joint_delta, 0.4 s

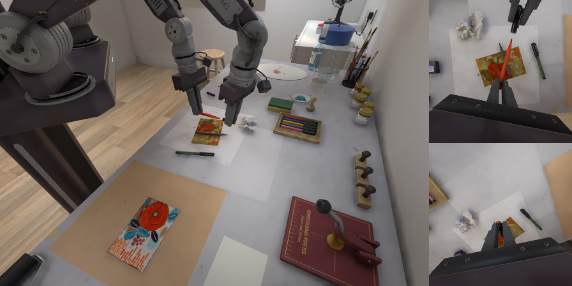R joints 14 53 82 9 52 -139, 475 -254 104, -9 15 -98, -87 -50 0, 13. L joints -40 52 94 8 25 -27, 401 -122 78, 8 -15 -98, -87 -50 0, 9. Torso joints 655. Camera 257 -728 482, 24 70 -68, 94 -34 -2

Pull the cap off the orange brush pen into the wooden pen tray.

R489509478483489502487 L500500499500500500491
